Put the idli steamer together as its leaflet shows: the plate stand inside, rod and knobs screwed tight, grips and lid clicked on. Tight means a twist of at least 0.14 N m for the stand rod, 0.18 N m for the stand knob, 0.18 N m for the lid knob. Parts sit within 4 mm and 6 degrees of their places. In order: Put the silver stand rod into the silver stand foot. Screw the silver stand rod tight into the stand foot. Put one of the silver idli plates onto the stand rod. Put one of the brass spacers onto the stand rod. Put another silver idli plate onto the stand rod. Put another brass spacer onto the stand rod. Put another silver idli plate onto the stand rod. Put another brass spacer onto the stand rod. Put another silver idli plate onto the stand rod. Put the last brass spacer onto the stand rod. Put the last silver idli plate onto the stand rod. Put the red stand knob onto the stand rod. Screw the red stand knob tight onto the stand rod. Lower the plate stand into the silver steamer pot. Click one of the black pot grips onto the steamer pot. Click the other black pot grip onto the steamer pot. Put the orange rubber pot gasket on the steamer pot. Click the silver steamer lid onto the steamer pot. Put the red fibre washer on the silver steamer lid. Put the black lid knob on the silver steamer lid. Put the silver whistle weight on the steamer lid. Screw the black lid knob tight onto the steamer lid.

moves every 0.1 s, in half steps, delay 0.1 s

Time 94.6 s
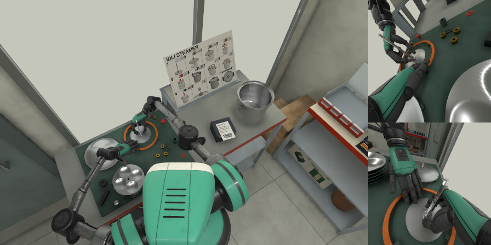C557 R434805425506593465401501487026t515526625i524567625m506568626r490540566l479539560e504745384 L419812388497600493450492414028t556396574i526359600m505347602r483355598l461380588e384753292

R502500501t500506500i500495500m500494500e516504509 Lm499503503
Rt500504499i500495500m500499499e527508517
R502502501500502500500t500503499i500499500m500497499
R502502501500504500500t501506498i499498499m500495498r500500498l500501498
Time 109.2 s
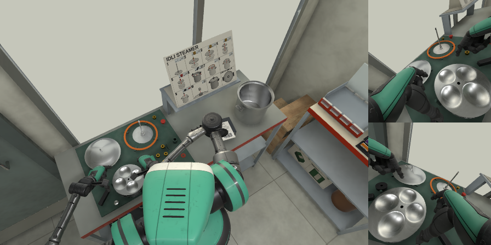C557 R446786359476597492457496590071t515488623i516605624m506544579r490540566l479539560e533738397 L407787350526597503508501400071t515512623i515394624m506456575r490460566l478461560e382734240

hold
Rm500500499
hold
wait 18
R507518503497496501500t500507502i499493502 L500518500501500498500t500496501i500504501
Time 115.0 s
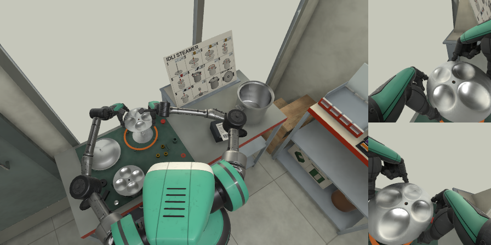C557 R454768429476597496472498596064t512492623i514597626m506543572r490540564l479539558e558731397 L422768428526597498491501400062t511508624i514404626m506456573r490460564l479461558e400736322

R496498498500500500500
R496498498
hold
R497498497
hold
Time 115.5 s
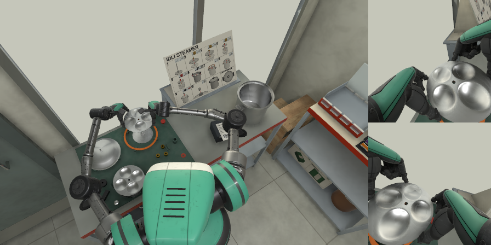C557 R454768429476597496472497596064t512492623i514597626m506543572r490540564l479539558e558731397 L422768428526597499491501400062t511508624i514404626m506456573r490460564l479461558e400736322

hold
R494502499 L501502503
R490506502 L498506505
R490506502 L498506505
R494504499 L501504503
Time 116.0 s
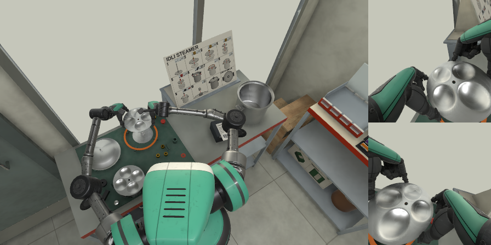C557 R453769430476597496472497596064t512492623i514597626m506543572r490540564l479539558e557731397 L420769429526597499491501400062t511508624i514404626m506456573r490460564l479461558e401737322

R497504497 L504504500
R497506497 L504504500
R497506497 L504504500
R497504497 L505504502
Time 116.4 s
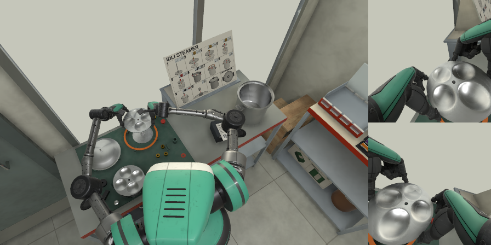C557 R452770430476597496472497596063t512492623i514597626m506543572r490540564l479539558e557732397 L420770429526597499491501400062t511508624i514404626m506456573r490460564l479461558e401737322

R497502497
L504500500
hold
R497498497
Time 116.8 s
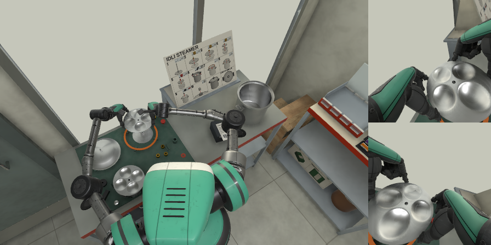C557 R453771430476597496472498596063t512492623i514597626m506543572r490540564l479539558e557732397 L420771429526597499491501400062t511508624i514405627m506456573r490460564l479461558e401738322

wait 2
R497502497 L504502500
R497504497 L504504500
R497506497 L504506500
R497508497 L504506500
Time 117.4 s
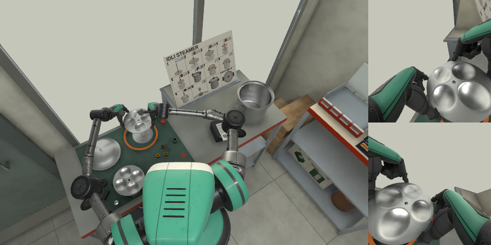C557 R452772430476597496472497596063t512492623i514597626m506543572r490540564l479539558e557733397 L420772429526597499491501400062t511508624i514405627m506456573r490460564l479461558e401738322

R497508497 L504508500
R497506497 L506508501
hold
R496504498
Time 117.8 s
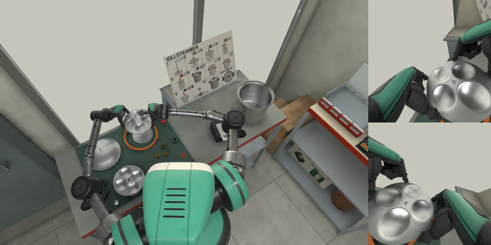C557 R453773430476597496473497596063t512492623i514598626m506543572r490540564l479539558e557733397 L421773429526597499491501400062t511508624i514405627m506456573r490460564l479461558e401739322

hold
hold
R497502497
hold
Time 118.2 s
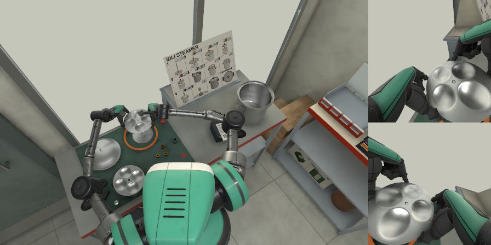C557 R452773430476597496472497596063t512492623i514598626m506543572r490540564l479539558e557733397 L421773429526597499491501400062t511508624i514405627m506456573r490460564l479461558e401739322

hold
R497500497 L504500500
L504498500
hold
L506500501
R498502499 L506502501
L504502502
R496502498
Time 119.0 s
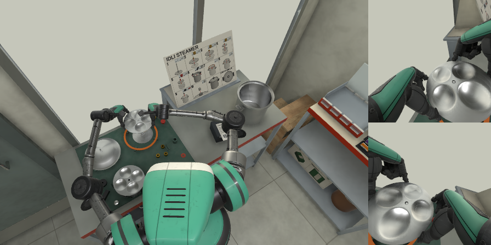C557 R453773430476597496472497596063t512492623i514598626m506543572r490540564l479539558e557733397 L421773429526597499491501400062t511508624i514405627m506456573r490460564l479461558e401739322

R495502496 L503502499
L503502497
R496502494 L506502496
R498502495
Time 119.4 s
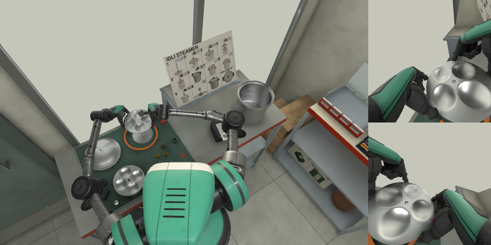C557 R452773430476597496472497596063t513492623i514598626m506543572r490540564l479539558e557733397 L420774429526597499491501400061t512507624i514405627m506456573r490460564l479461558e401739322

R500500496 L507500499
R501500498 L508500502
hold
R498502499 L507500503
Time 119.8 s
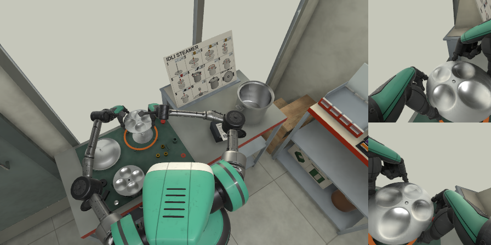C557 R453773430476597496472497596063t513492623i514598626m506543572r490540564l479539558e557733397 L421774429526597499492501400061t511507624i514405627m506456573r490460564l479461558e401739322

R497502501 L505500504
R496502500
R494500499 L504502502
R495498496 L503500499
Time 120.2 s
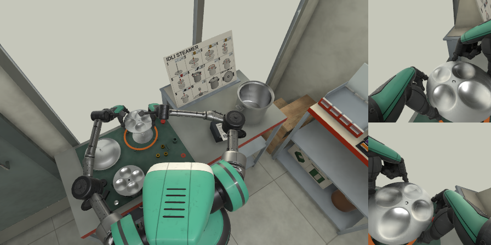C557 R453774430476597496472498596063t513492623i514598626m506543572r490540564l479539558e557734397 L421774429526597499491501400061t511507624i514405627m506456573r490460564l479461558e401739322

R498498495 L505498498
L507498499
hold
hold
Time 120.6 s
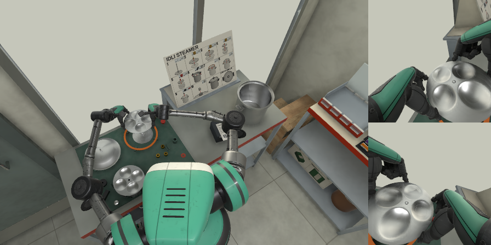C557 R453774430476597496472498596063t512492623i514598626m506543572r490540564l479539558e557734397 L421774429526597499491501400061t511507624i514405627m506456573r490460564l479461558e401739322

L504498500
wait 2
R496520498 L506518501
R496544498 L506542501
R496568498e501520498 L505568502e503524497
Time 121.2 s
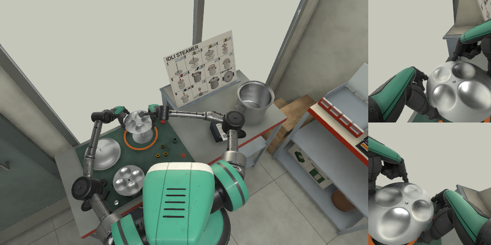C557 R453777430476597496472498596063t512492623i514598626m506543572r490540564l479539558e557734397 L421777429526597499491501400061t511507624i514405627m506456573r490460564l479461558e401740322

R496582498e499524497 L504582502
R497586497e499530497 L506588501
R497584497502498501500e495534498 L506586501
R497568497e495528498 L506568501500500500500
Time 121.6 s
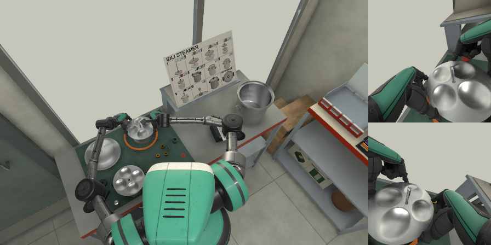C557 R453794430476597496472498596063t512492623i514598626m506543572r490540564l479539558e557739397 L421794429526597499491501400061t511507624i514405627m506456573r490460564l479461558e402746321

R497546497e496518498 L504546500
R499526497 L502524501
R503512497 L497510501
R507502499 L493502501
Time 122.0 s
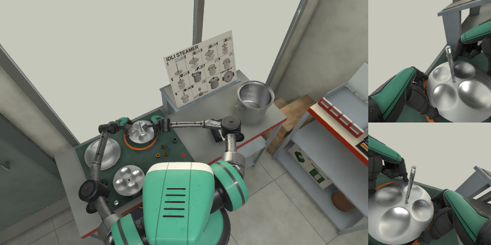C557 R453803430476597496472497596063t514493623i514598626m506543572r490540564l479539558e557744396 L420803429526597499491501400061t513507624i515405627m506456573r490460564l479461558e404751322

R511502501 L490502502
R518500504t500502501 L483498503
R522496506t500501501 L477494503
R520488505 L479488502
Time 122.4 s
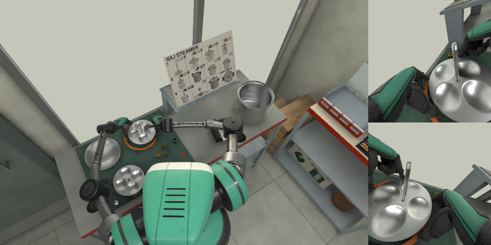C557 R456803431476597496471497596059t515495625i515595627m506543572r490540564l479539558e560744396 L417803430526597499491501400058t515504625i515406627m506456573r490460564l479461558e405751322

R516482503 L484484501
R509486500 L491486500
R503494499
hold
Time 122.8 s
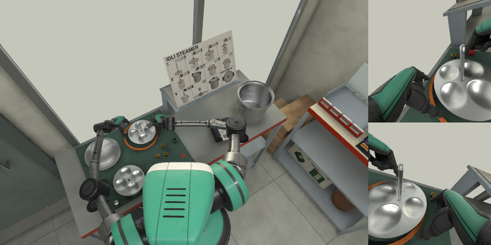C557 R458801431476597496471497596058t515496625i515595627m506543572r490540564l479539558e562743395 L415801430526597499491501400058t515504625i515406627m506456573r490460564l479461558e405750323

hold
hold
hold
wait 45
R502472501500498500500 L500468500t500500499i500494498m500500502r500500502l500500501
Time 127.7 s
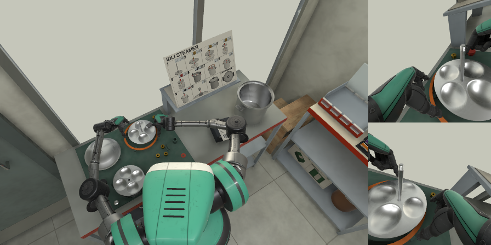C557 R458801431476597496471497596059t515496625i515597626m506543572r490540564l479539558e562743395 L415801430526597499491501400058t515504625i515406627m506456573r490460564l479461558e405750323

R504442500500496500500 L500434500t500495499i500500498
R511414501497486501500e523462497 L501402498t500492498i500504498
R517400501498474499500e528456495 L507388494500502500500t500490493i500506498
R521390503498470499500e529458494 L525386489498512499500t500488486i500508490
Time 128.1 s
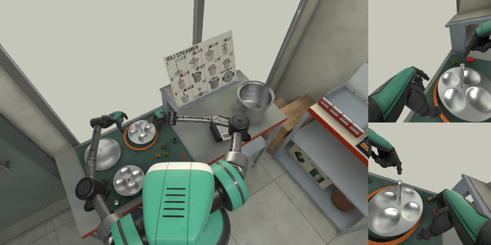C557 R460785431477597493462497592059t515496625i515597626m506543572r490540564l479539558e566736395 L415782430526597499491502400047t515495622i515410625m506456575r490460566l478461559e402742322

R521390503498468499500e525464494 L548402478498524499500t501489485i501512483
R520390505498468499500e518466495 L577436467497538497500t501489489i501510485
R519390502498468499500e511472496 L597470456495550496500t500495495i501510492
R519396502498470499500e503472497 L610490451496556494500t500497498i500503498
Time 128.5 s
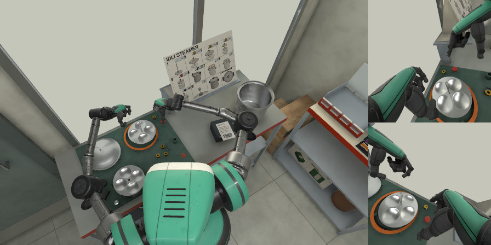C557 R465762432480597487442499581059t515496625i515597626m506543572r490540564l479539558e571729393 L430768423526596491466500406026t516482607i516424608m506456575r490460566l478461559e402738323

R516408503498474499500 L613498450496558494500t501496499i501503499
R513432501498480499500 L611512450495558496500t500499499i500501499m500500499
R508456502498486499500 L610524451495556496500r500500499e530518520
R504478502 L601544456496550494500t500498500i500502500r499500500e531524519
